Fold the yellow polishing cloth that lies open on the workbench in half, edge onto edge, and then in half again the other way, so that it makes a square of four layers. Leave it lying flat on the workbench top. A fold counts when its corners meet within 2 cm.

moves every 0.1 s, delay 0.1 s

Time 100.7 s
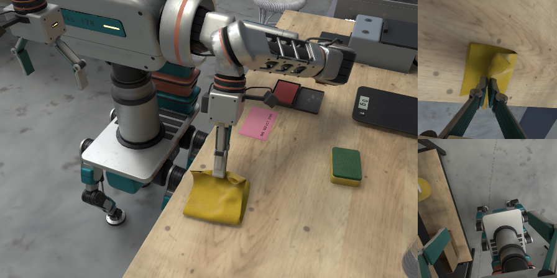C544 R408625434500600500407500538144e332569469 L504651388491593464478463410005e574626453

hold
L500503501
L501507503
L501512504
L501515505
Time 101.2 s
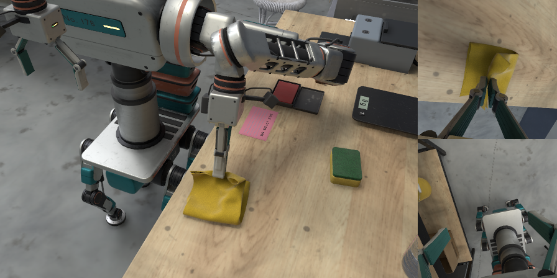C544 R408625434500600500407500538144e332569469 L504652389491593464478463410005e575627454

L501516504
L501514503500500500522
L501510501
L500505501
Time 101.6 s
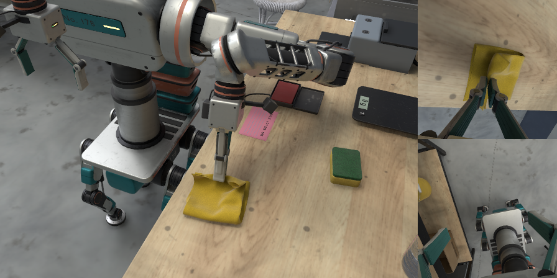C544 R408625434500600500407500538144e332569469 L504657390491593464478463410013e575629457

hold
hold
L500496501
L500491501
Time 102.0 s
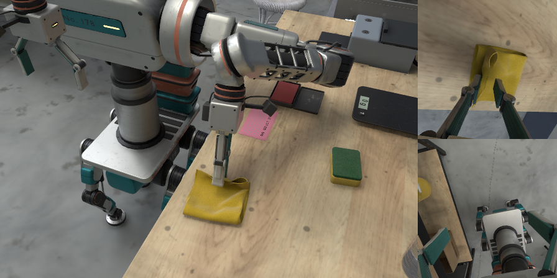C544 R408625434500600500407500538144e332569469 L504658390491593464478463410027e575629457

L501485501
L501481501500502500500
L501479501502513497500
L500478499504526494540
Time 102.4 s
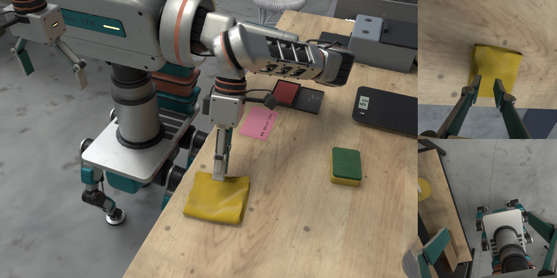C544 R408625434500600500407500538144e332569469 L505652391490593464474463411027e575628455

L500478497506540490540
L499478494507549489540
L498479491508554488540
L497482488508556487521
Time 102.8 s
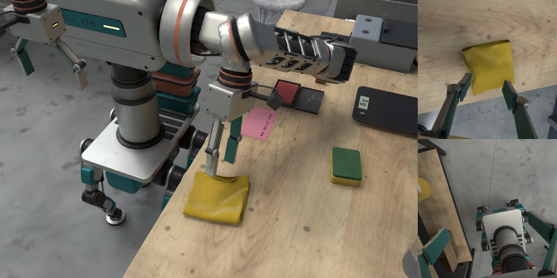C544 R408625434500600500407500538144e332569469 L504645389487597478430475433067e573620449

L495489484507557487500
L494498482507556487500e481470468
L495506484507551488500e482476472
L496511488506545489500e484483477
